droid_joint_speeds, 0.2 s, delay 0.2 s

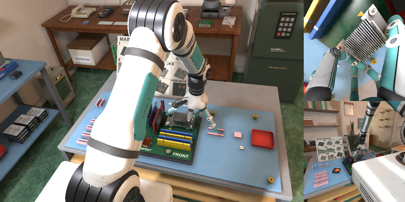R joints 11 43 98 6 40 -5, 605 -91 56, 0 6 -100, 98 -18 -1, 11, tips 0 -13 133, 107 -35 134, 8 11 133, -8 11 133, -107 -35 134. Torso joints 751. Base. Camera -115 -197 792, 70 28 -65, 29 -95 -10

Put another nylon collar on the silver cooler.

[0.06, 0.05, -0.04, 0.22, 0.05, -0.12, 0.95, 0.000, 0.000, 0.000, 0.000, 0.000, 0.000, 0.000, 0.000, 0.000, 0.000, 0.000, 0.000, 0.000, 0.000, 0.000, 0.000, 0.000, 0.000, 0.00]
